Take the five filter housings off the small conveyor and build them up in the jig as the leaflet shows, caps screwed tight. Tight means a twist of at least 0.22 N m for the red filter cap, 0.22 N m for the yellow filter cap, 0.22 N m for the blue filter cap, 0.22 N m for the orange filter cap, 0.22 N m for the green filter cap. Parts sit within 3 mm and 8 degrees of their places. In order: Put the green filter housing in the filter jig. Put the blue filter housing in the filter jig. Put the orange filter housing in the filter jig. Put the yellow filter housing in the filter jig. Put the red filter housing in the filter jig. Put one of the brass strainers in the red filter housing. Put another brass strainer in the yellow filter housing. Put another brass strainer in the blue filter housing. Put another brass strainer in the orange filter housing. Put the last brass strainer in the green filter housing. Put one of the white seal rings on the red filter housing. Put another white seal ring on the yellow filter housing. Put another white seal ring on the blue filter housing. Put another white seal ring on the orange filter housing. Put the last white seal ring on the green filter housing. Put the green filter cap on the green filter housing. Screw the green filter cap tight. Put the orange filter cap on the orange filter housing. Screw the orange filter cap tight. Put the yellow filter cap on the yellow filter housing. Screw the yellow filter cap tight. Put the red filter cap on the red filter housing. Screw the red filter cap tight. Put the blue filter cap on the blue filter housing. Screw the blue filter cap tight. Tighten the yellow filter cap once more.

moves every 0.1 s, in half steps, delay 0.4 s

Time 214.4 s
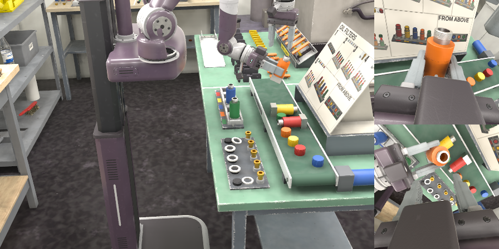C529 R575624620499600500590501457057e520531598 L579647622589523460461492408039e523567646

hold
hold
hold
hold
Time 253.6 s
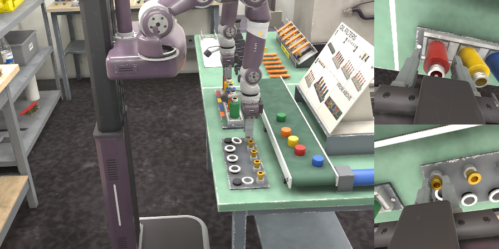C529 R546696591500600500504500400021e543569591 L532688694500600500505500400057e531561694

R498432500 L498418500
R496438499 L498422500
R498452500 L498440498
R498472498 L498466498
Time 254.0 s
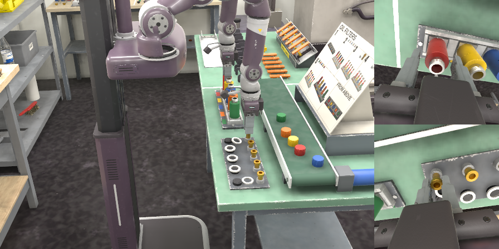C529 R546689591500600500504500400021e541562590 L532679694500600500505500400057e528552693

R500490498
hold
hold
hold
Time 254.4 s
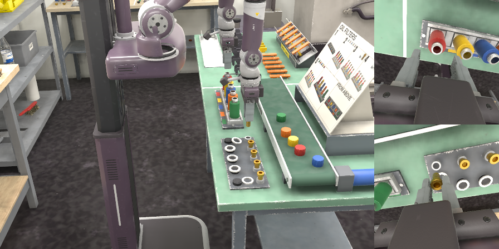C529 R545679591500600500504500400021e537552590 L532667694501600500505500400057e522540691

R496498499
hold
R496498501
hold
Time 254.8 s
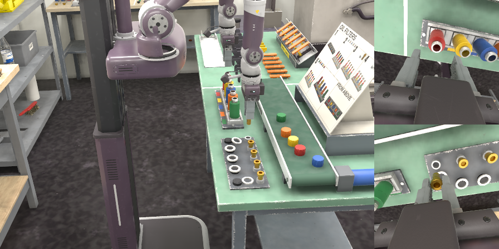C529 R546678591500600500504500400021e537552590 L532667694500600500505500400057e522540691

hold
hold
R495484522500498500500 L487490520500488500500
R493466550500496500500 L476480545500474500500
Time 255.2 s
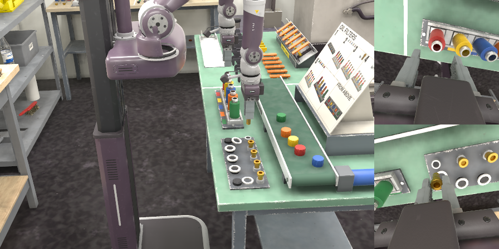C529 R545678591500600500504500400021e537552590 L532667694500600500505500400057e522540691

R489450579500494500500e458458559 L462468572500458500500
R487444597500492500500e449454566 L454462589500448500500
R483448609500490500500e448462570 L450460598500444500500
R484460615500492500500e454478570 L450458600502442500500
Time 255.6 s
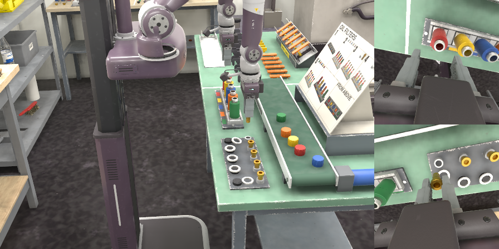C529 R545675596500600500505500400021e535549594 L530665698500600500514500401057e519539694

R486478619502492500500 L450458600502442500500
R485490623502492500500 L450456600502444502500
R485494625 L450458598502448502500
R483496625 L451460592502452502500
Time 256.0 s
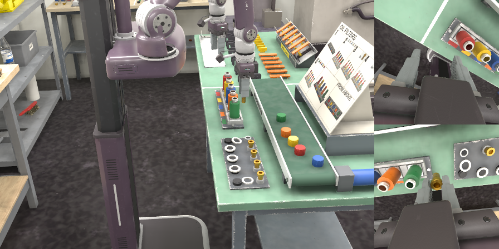C529 R542665618501600499511499401021e524541609 L521657717500600499551499414057e506532706

R483496625 L459466577502462500500
R483496625502502500500 L468474558502472502500
R483496625502506500500 L482484532502484502500
R483496625502508500500 L492492511
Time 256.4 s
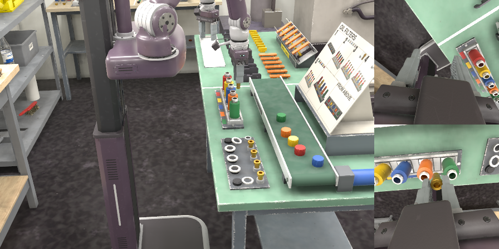C529 R539663648500600499515499401021e516544624 L510648740500600499581499442057e494528714

R485496625504508501500
R486496619504510501500
R486498601502510500500
R488498577502508500500
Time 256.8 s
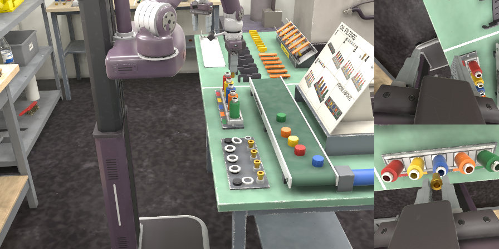C529 R536662672500600499511499401021e510551636 L507645746500600500587500450057e490527716

R492498541
R496498514502502498500
hold
hold
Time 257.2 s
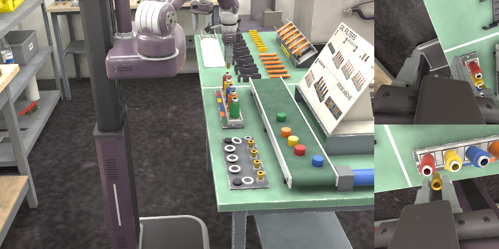C529 R534662693500600499505499400021e507563645 L507645746500600500587500450057e490527716

L498498498
hold
R500498498
L498500498
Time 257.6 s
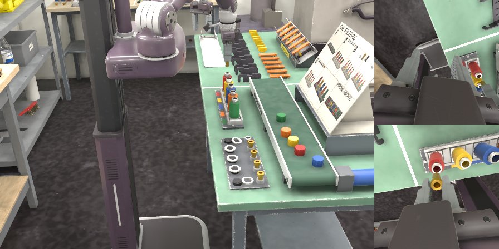C529 R533662695500600500504500400021e506564646 L507645746500600500587500450057e490527716

R501498496
hold
hold
hold
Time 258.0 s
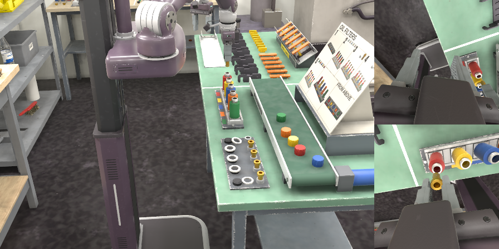C529 R534662695500600500504500400021e506564646 L507645746500600500587500450057e490527716

R496512497
R497526495
R497538495
R499540496
R498540498
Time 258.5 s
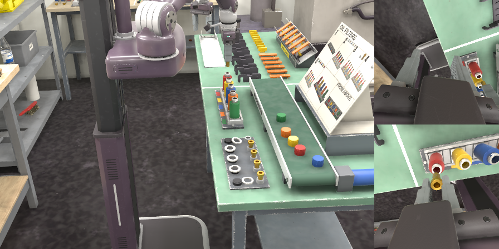C529 R534662695500600500504500400021e506565646 L507646746500600500587500450057e490527716

R498536498
R498530498 L498498498
R498524498
R498514500
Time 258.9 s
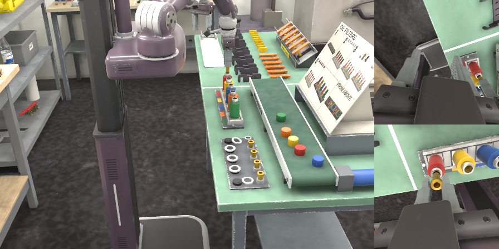C529 R534670695500600499504499400021e507571647 L507646746500600500587500450057e490527716

hold
hold
hold
R498504498500500500519
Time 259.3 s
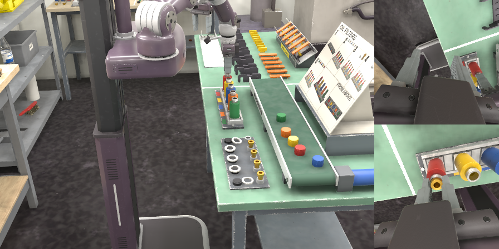C529 R534676695500600500504500400021e507576648 L507646746500600500587500450057e490527716

hold
hold
hold
R499492496
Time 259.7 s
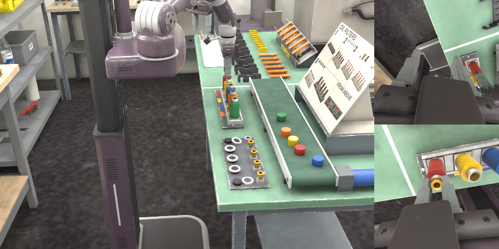C529 R534676695500600500504500400024e507576648 L507646746500600500587500450057e490527716

R499474496
R499456492502498500500
R502448470502496500500
R504454442500494502500
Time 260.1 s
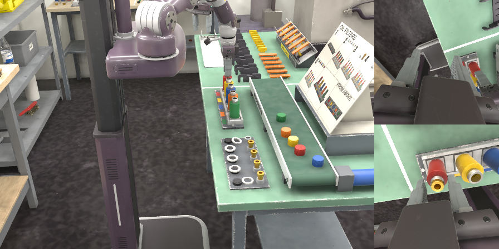C529 R534677695500600500504500400040e507576648 L507646746500600500587500450057e490527716

R506472410498490502500
R510492384498488500500
R512502370500488500500
R512504368500488500500
